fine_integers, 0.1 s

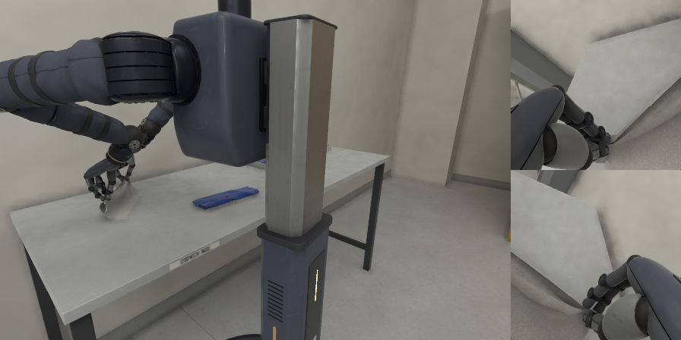R 636 -19 874, 3 5 -100, 63 78 6, 0, tips 16 39 123, 23 53 125, 6 53 124, -10 43 56, -22 42 51. L 502 122 875, 4 3 -100, -82 -57 -5, 0, tips 14 -37 125, 23 -45 124, 5 -47 125, -10 -43 56, -22 -42 51. Base. Camera -382 511 1211, 57 -77 -29, -80 -60 0
63550,-1875,87361,10415,29468,859,0,1645,3948,12302,2310,5311,12510,608,5272,12419,-973,4273,5597,-2214,4175,5110,50175,12238,87498,-27435,14285,-328,0,1396,-3731,12534,2300,-4529,12388,461,-4693,12519,-1047,-4311,5566,-2197,-4161,5103,0,0,0

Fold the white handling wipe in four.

64659,-905,86139,10425,29501,555,0,1660,5248,11796,2156,4575,12218,567,4722,12135,-1019,4251,5627,-2169,4231,5069,51285,13323,86279,-27541,14340,-268,0,1660,-5978,11683,2098,-3985,12123,496,-3974,12079,-1070,-4346,5538,-2122,-4072,5181,0,0,0
